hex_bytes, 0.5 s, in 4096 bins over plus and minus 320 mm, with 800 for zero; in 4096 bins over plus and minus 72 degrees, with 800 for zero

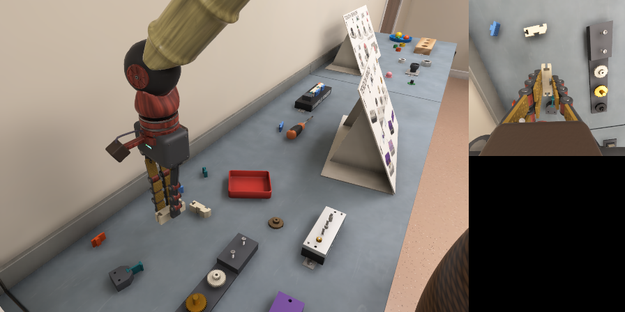R -120 433 467, -1 100 1, 73 1 -68, 17. Camera 537, 1 56 83, 100 -2 0

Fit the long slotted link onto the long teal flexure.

6C08768EC7FB80A887FFF
